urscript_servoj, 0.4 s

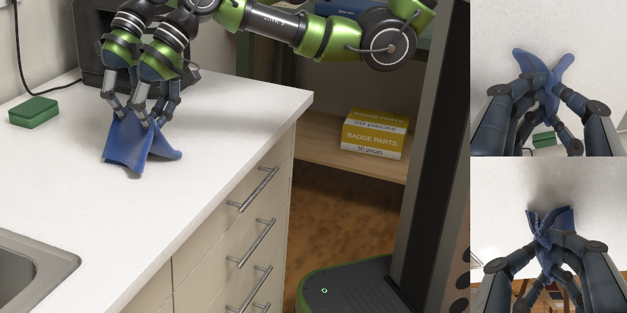R joints -16 36 64 21 -56 162, 725 24 99, 4 19 -98, -84 -52 -14, 1, tips 0 -12 144, 12 7 145, -12 7 147. L joints -18 25 83 -31 -70 -128, 690 82 101, 19 -5 -98, 85 52 13, 1, tips 0 10 145, 12 -9 145, -12 -7 147. Torso joints 735. Camera 882 1086 596, -29 -82 -49, -94 33 2
servoj([-0.2827, 0.6360, 1.1084, 0.3680, -0.9739, 2.8300]) # right
rq_move(252) # right
set_thumb([0.000, -0.012, 0.144]) # right
set_index([0.012, 0.007, 0.145]) # right
set_middle([-0.012, 0.007, 0.147]) # right
servoj([-0.3120, 0.4396, 1.4418, -0.5445, -1.2289, -2.2294]) # left
rq_move(252) # left
set_thumb([0.000, 0.010, 0.145]) # left
set_index([0.012, -0.009, 0.145]) # left
set_middle([-0.012, -0.007, 0.147]) # left
set_torso([0.735])

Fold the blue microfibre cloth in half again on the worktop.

servoj([-0.2729, 0.5688, 1.2485, 0.4544, -0.8523, 2.7752]) # right
rq_move(255) # right
set_thumb([0.000, 0.012, 0.130]) # right
set_index([0.012, -0.011, 0.136]) # right
set_middle([-0.012, -0.015, 0.135]) # right
servoj([-0.3459, 0.4029, 1.5170, -0.7265, -1.1398, -2.1876]) # left
rq_move(255) # left
set_thumb([0.000, -0.017, 0.129]) # left
set_index([0.012, 0.010, 0.136]) # left
set_middle([-0.012, 0.016, 0.135]) # left
